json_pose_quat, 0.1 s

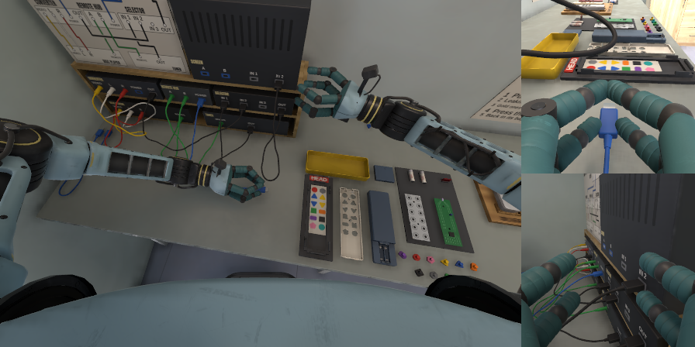R 544 -106 1081, 44 90 5, 90 -44 0, 49, tips 19 -33 131, 19 33 131, -19 33 131, -19 -33 131. L 389 7 869, -10 -97 -22, -99 11 -1, 0, tips 19 4 129, 19 -5 130, -19 -13 131, -19 14 131. Base. Head 0 60. Camera 120 -1 1415, 49 0 -87, 0 -100 0
{"right": {"position": [0.544, -0.106, 1.081], "rotation": [0.385, -0.583, -0.364, -0.616], "gripper": 0.049, "thumb": [0.019, -0.033, 0.131], "index": [0.019, 0.033, 0.131], "middle": [-0.019, 0.033, 0.131], "ring": [-0.019, -0.033, 0.131]}, "left": {"position": [0.389, 0.007, 0.869], "rotation": [0.461, 0.520, -0.584, 0.420], "gripper": 0.000, "thumb": [0.019, 0.004, 0.129], "index": [0.019, -0.005, 0.130], "middle": [-0.019, -0.013, 0.131], "ring": [-0.019, 0.014, 0.131]}, "base": [0.000, 0.000, 0.000], "head": [0.001, 1.052]}

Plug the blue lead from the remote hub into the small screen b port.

{"right": {"index": [0.019, 0.032, 0.131], "middle": [-0.019, 0.032, 0.131], "ring": [-0.019, -0.032, 0.131]}, "left": {"position": [0.395, 0.027, 0.883], "rotation": [0.451, 0.545, -0.524, 0.473], "thumb": [0.019, -0.015, 0.118], "index": [0.019, 0.025, 0.108], "middle": [-0.019, 0.024, 0.108], "ring": [-0.019, -0.021, 0.109]}}
